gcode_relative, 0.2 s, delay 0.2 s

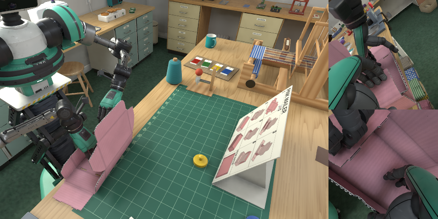R 394 -92 922, -38 -9 -92, 90 21 -39, 78, tips 20 19 125, 21 106 124, 5 117 123, -12 107 121, -28 103 103. L 384 54 971, 3 -17 -98, -18 97 -18, 50, tips 15 -14 125, 21 -80 126, 4 -79 125, -12 -80 122, -28 -82 109. Base. Camera 949 -414 1615, -39 66 -64, 85 53 3

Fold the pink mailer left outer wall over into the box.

T1 G91 G1 X0.0 Y0.0 Z0.0 A0.0 B0.0 C0.0 S75.7
T2 G91 G1 X4.0 Y-1.4 Z-3.0 A1.5 B0.4 C0.1 S49.8
T2 M100 (index) 0.1 0.4 -1.0
